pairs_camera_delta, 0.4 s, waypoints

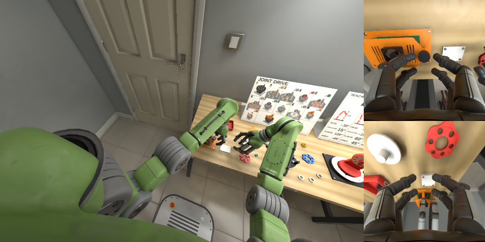R 320 138 692, -43 43 79, -33 74 -58, 31, tips 19 -24 147, 18 24 146, -18 23 146, -18 -23 147. L 189 111 713, -3 67 74, 92 30 -24, 34, tips 19 25 146, 18 -25 146, -18 -24 147, -18 24 147. Base. Camera 690, 0 -62 -79

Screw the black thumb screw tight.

R: position x=+0 y=+0 z=+0 rotation rx=+0.0 ry=+0.1 rz=-0.1 grip=-1 index index_x=+0 index_y=+0 index_z=+0 middle middle_x=+0 middle_y=+0 middle_z=+0 ring ring_x=+0 ring_y=+0 ring_z=+0 | L: position x=+0 y=+1 z=+0 rotation rx=+0.0 ry=-1.4 rz=-1.4 grip=-7 thumb thumb_x=+0 thumb_y=-4 thumb_z=+0 index index_x=+0 index_y=+4 index_z=+0 middle middle_x=+0 middle_y=+5 middle_z=+0 ring ring_x=+0 ring_y=-6 ring_z=+0 | base forward=+0 left=+0 turn_left=+0.0
